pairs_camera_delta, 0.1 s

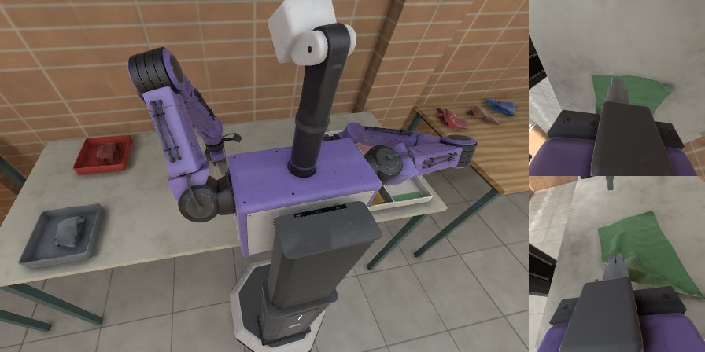R 174 -80 1025, -88 43 22, -20 -75 63, 2. L -163 -19 994, 13 72 68, -20 -65 73, 0. Base. Camera 1667, 3 -65 -76

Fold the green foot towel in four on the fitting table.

R: position x=+0 y=+0 z=+0 grip=-2 | L: position x=+3 y=+3 z=+1 rotation rx=+0.1 ry=-0.3 rz=+0.0 grip=+14 | base forward=+0 left=+0 turn_left=+0.0
